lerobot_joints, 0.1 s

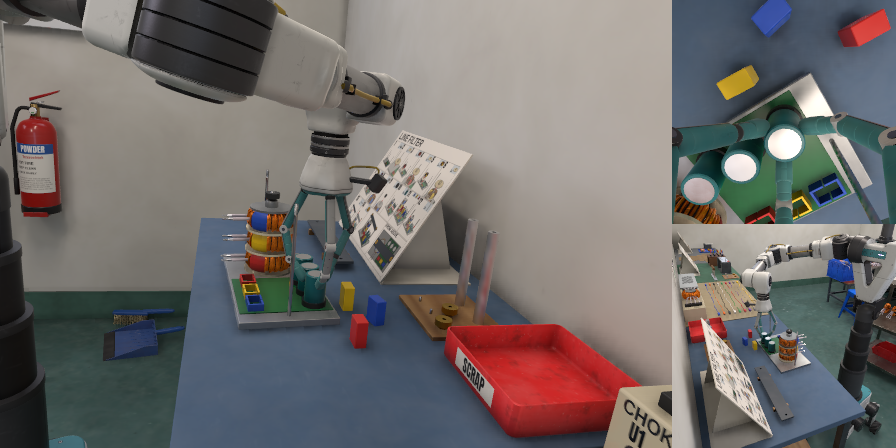R joints 69 62 -79 99 -101 84 21, 478 -294 63, -2 0 -100, -97 -26 2, 29, tips 0 -20 198, 19 10 198, -18 10 198. Torso joints 410. Base. Camera 97 -971 373, 50 82 -27, 86 -50 9
{"j1.pos": 68.6, "j2.pos": 62.2, "j3.pos": -79.3, "j4.pos": 98.9, "j5.pos": -101.0, "j6.pos": 83.5, "j7.pos": 21.3, "grip.pos": 17, "thumb_x.pos": 0.0, "thumb_y.pos": -20.4, "thumb_z.pos": 198.0, "index_x.pos": 18.6, "index_y.pos": 10.3, "index_z.pos": 198.3, "middle_x.pos": -18.1, "middle_y.pos": 10.4, "middle_z.pos": 198.3, "t1.pos": 410.3, "forward.pos": 0.0, "left.pos": 0.0, "turn_left.pos": 0.0}

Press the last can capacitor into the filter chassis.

{"j1.pos": 68.0, "j2.pos": 62.0, "j3.pos": -79.5, "j4.pos": 98.6, "j5.pos": -101.5, "j6.pos": 82.7, "j7.pos": 21.3, "grip.pos": 8, "thumb_x.pos": 0.0, "thumb_y.pos": -5.1, "thumb_z.pos": 193.0, "index_x.pos": -2.4, "index_y.pos": -2.4, "index_z.pos": 190.3, "middle_x.pos": 2.8, "middle_y.pos": -2.0, "middle_z.pos": 189.6, "t1.pos": 410.3, "forward.pos": 0.0, "left.pos": 0.0, "turn_left.pos": 0.0}
